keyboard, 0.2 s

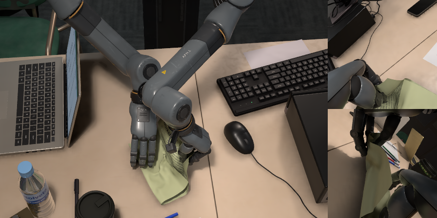R -50 1174 735, -10 99 -5, 4 -4 -100, 96, tips 17 -13 122, 29 106 123, 6 107 125, -18 107 121. L 58 1137 666, -32 95 -2, -95 -32 -6, 0, tips 14 -42 123, 24 -50 125, 6 -52 127, -13 -48 121. Camera 1202, 0 81 59, 100 0 0

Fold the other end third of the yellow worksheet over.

R> x1
